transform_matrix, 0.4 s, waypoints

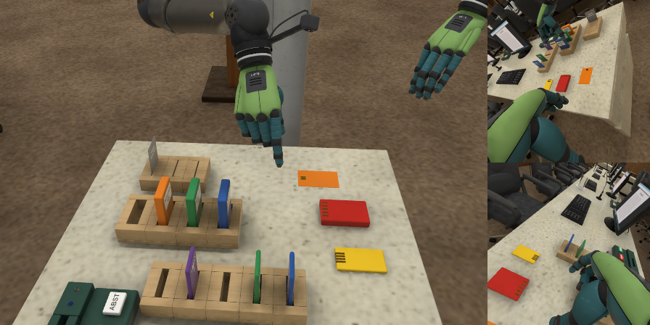R 612 77 155, -3 25 -97, 99 11 0, 54, tips 15 0 124, 15 94 125, 6 44 74, -10 40 66, -21 39 60. L 367 357 186, -5 3 -100, -76 65 6, 96, tips 15 12 123, 21 -106 124, 4 -106 125, -13 -107 122, -28 -104 102. Camera 1225 152 581, -78 -18 -60, -21 98 -1
right matrix: -0.108 0.994 -0.032 0.612 0.961 0.113 0.251 0.077 0.253 -0.004 -0.967 0.155; gripper: 0.054; thumb: 0.015 0.000 0.124; index: 0.015 0.094 0.125; middle: 0.006 0.044 0.074; ring: -0.010 0.040 0.066; little: -0.021 0.039 0.060
left matrix: -0.648 -0.760 -0.047 0.367 -0.761 0.648 0.032 0.357 0.006 0.056 -0.998 0.186; gripper: 0.096; thumb: 0.015 0.012 0.123; index: 0.021 -0.106 0.124; middle: 0.004 -0.106 0.125; ring: -0.013 -0.107 0.122; little: -0.028 -0.104 0.102

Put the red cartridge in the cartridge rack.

right matrix: -0.123 0.992 -0.041 0.613 0.928 0.129 0.350 0.178 0.352 0.005 -0.936 0.050; thumb: 0.015 0.001 0.124; index: 0.015 0.093 0.125; ring: -0.010 0.040 0.065; little: -0.021 0.039 0.059
left matrix: -0.651 -0.757 -0.050 0.366 -0.759 0.651 0.033 0.358 0.008 0.059 -0.998 0.185
